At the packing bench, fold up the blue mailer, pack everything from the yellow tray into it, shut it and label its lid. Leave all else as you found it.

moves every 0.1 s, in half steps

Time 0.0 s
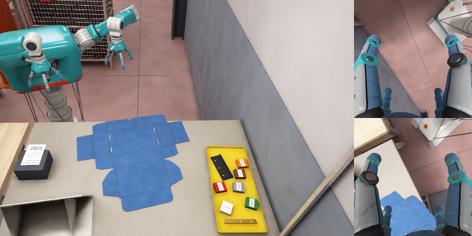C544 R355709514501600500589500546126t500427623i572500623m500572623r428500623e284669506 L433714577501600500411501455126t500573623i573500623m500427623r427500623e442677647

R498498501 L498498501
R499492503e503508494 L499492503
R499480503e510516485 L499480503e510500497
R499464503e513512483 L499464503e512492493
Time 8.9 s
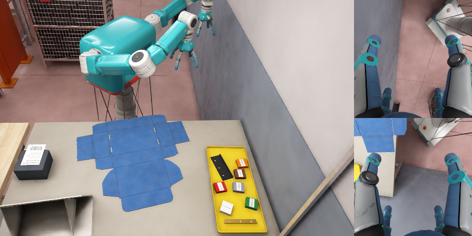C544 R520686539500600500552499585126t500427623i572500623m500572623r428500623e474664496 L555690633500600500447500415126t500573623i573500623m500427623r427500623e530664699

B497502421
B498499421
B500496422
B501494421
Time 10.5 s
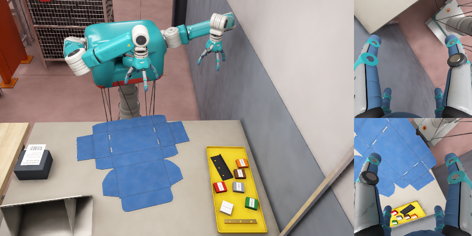C544 R474686498501600500594499535126t500427623i572500623m500572623r428500623e408664494 L559690550500600500406500466126t500573623i573500623m500427623r427500623e581663614

R501498502
hold
hold
L500498500
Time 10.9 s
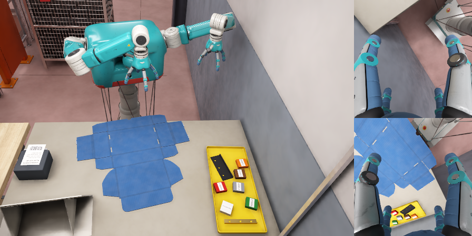C544 R474686498501600500594499535126t500427623i572500623m500572623r428500623e409664494 L559690550500600500406500466126t500573623i573500623m500427623r427500623e582663614

hold
hold
hold
R492512507499496498500t500503501i496500502m500495502r504500502e484500493 L487506489498490501500t500497501i496500502m500504502r504500502 B500500500
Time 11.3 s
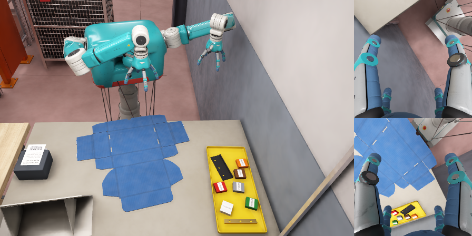C544 R473686498501600500594499535126t500427623i572500623m500572623r428500623e408664494 L559691549500600500406500465126t500573623i573500623m500427623r427500623e582664614

R487528510496492498500t500511504i484500505m500484505r516500505e470500488 L472518477498480504500t500490503i486500504m500514504r514500504
R486536504496490498500t500505500i496500500m500496500r504500500e467500487 L465526465496474505500t500496501i496500501m500504501r504500501
R481532511495490496500m500500498e465498488 L461524465494470506500t500490502i485500503m500515503r515500503
R481528516495490496500i504500497m500504497r496500497e464494491 L458522469494470506500t500502498i504500497m500496497r496500497
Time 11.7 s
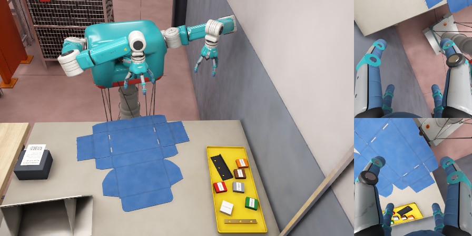C544 R470694500504600496591498542119t500434624i566500625m500565624r434500625e402664491 L551696542497600496416495447111t500563626i561500626m500439626r439500626e582664607

R486532511495490496500t500501499i500500498m500500498r500500498e470496492 L462526467494470506500t500501498i502500497m500497497r497500497
R488534507496488498500t500504499i498500499m500497499r502500499e476508491 L464530463494470506500t500501498i504500497m500496497r496500497
R486532508498490497500t500505499i497500499m500496499r503500499e481512491 L462528464494470506500t500496499i499500498m500501498r501500498
R486532511497490495500t500504500i496500500m500496500r504500500e479518489 L460526468494470506500t500495499i497500499m500503499r503500499
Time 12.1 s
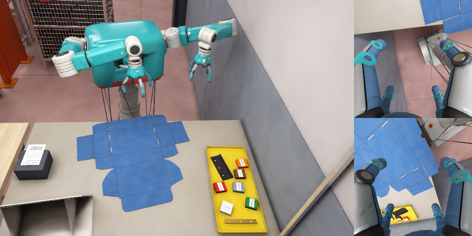C544 R468702501506600494587497549111t500438623i563500623m500562623r437500623e396665490 L543703534494599491430489429113t500563623i563500623m500437623r437500623e582666600

R484532512495490496500t500503500i495500500m500495500r505500500 L460524468494470506500t500494500i496500500m500504500r504500500
R486532511496490498500i495500500m500495500r505500500 L462526464497470506500i495500500m500505500r505500500
R486532508496490498500t500502500i495500500m500495500r505500500 L462528464497470506500i495500500m500505500r505500500
R486532508495490496500t500502500i495500500m500496500r505500500 L461526465494470506500i495500500m500505500r505500500
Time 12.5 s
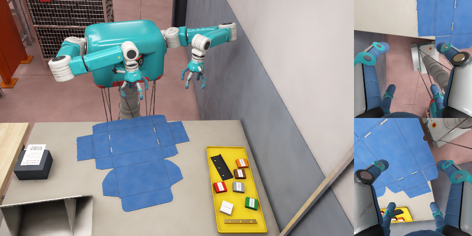C544 R465709503510599492583497556103t500441623i558500623m500557623r442500623e391669488 L534710526491599486449484416103t500558623i558500623m500442623r442500623e581668592

R486532511495490496500t500503500i495500500m500495500r505500500 L460526468494470506500t500499500i495500500m500505500r505500500
R486532511496490498500t500503500i495500500r505500500 L462526467494470506500t500498500i495500500m500505500r505500500
R485534509496490498500t500504500i495500500m500495500r505500500 L462526464494470506500t500493500i495500500m500505500r505500500
R485534509495488496500t500504500i495500500m500496500r505500500 L461526465494470506500t500497500i495500500m500505500r505500500
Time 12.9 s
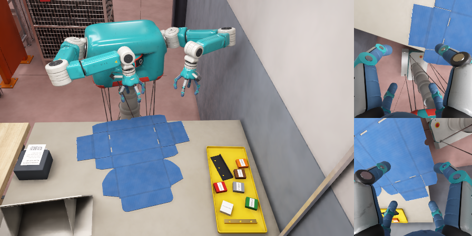C544 R461717505513599489578496562094t500445623i552500623m500552623r448500623e388674486 L525716518491598481470479407093t500554623i552500623m500448623r448500623e579670583

R486532511495488496500t500507500i495500500m500495500r505500500 L461526465494470506500t500493500i495500500m500505500r505500500
R486532511496490498500t500504500i496500500m500496500r504500500 L461526465494470506500t500498500i496500500m500505500r505500500
R486532511496490498500t500507500i495500500m500495500r505500500 L461528465494470506500t500494500i495500500m500505500r505500500
R485532509495490496500t500502500i496500500m500496500r504500500 L461526465496470505500t500497500i492500500m500508500r508500500
